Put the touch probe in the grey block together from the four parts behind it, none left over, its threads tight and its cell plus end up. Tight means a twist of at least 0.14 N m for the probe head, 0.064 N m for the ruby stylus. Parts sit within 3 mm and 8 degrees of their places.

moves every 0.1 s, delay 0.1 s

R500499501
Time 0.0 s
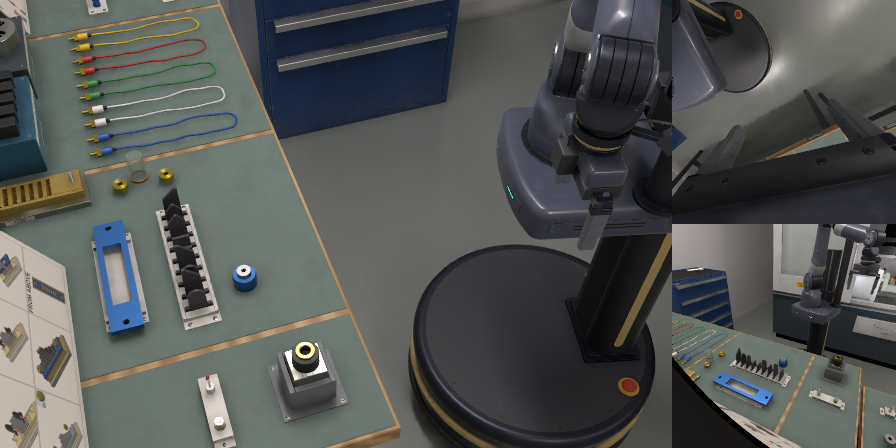C549 R579696427500600500507500400110e601610505

B504502500
B515506500
B529512500
B541517500
B549520500
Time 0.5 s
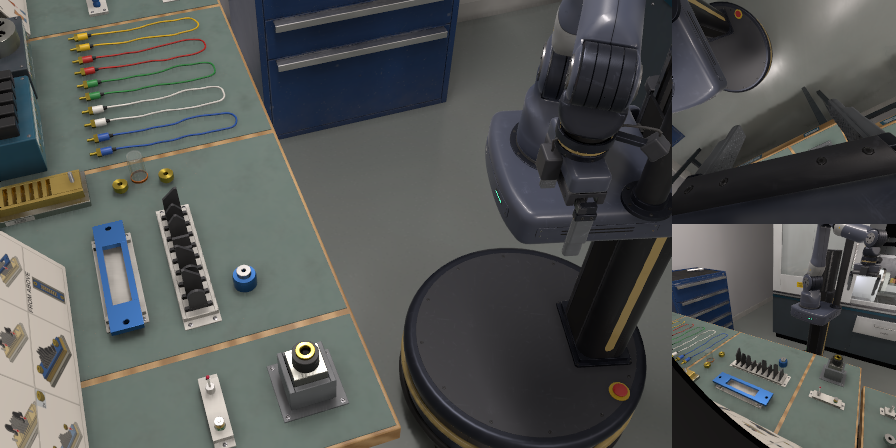C549 R571696423500600500507500400110e595610502

B551520501
B546519501
B538516500
B527511500
B513505500
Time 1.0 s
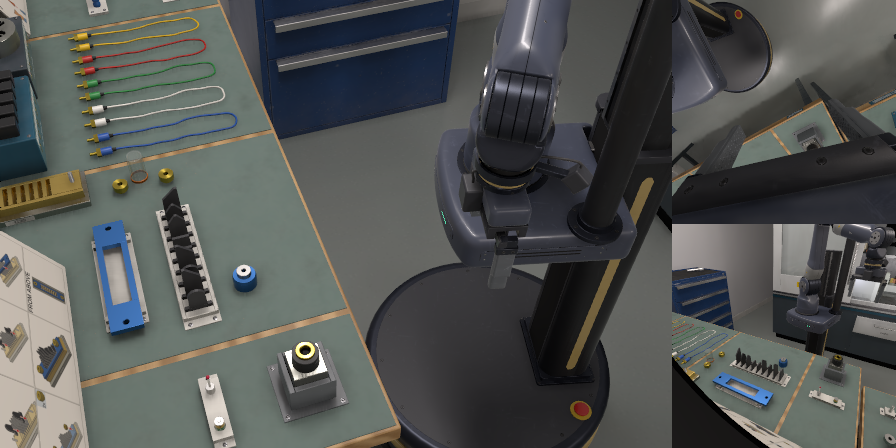C549 R545696411501600501507501400110e568610489

hold
hold
hold
hold
R493502499500500500460
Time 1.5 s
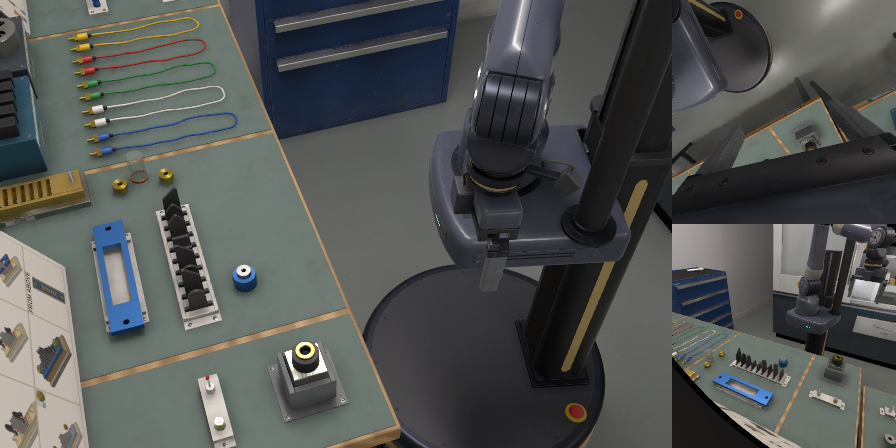C549 R545696411501600500507500400110e567610488

R486506497499500500460
R477510493499500500460
R468513490500500501460
R459516487500500501460
R452518486500499500460
